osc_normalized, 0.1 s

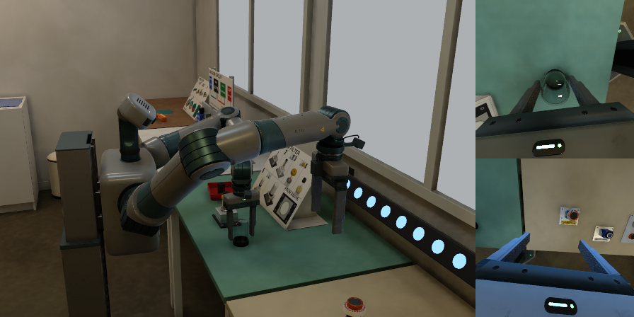R 540 -481 338, 0 0 -100, 0 -100 0, 128. L 442 45 37, 0 0 -100, -98 -18 0, 76. Base. Camera 39 -1575 890, 22 92 -31, 97 -23 0

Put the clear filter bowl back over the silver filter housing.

[0.000, 0.000, 0.000, 0.000, 0.000, 0.000, -1.00, -0.001, -0.001, -0.006, 0.000, 0.000, 0.000, 0.44, 0.000, 0.000, 0.000]
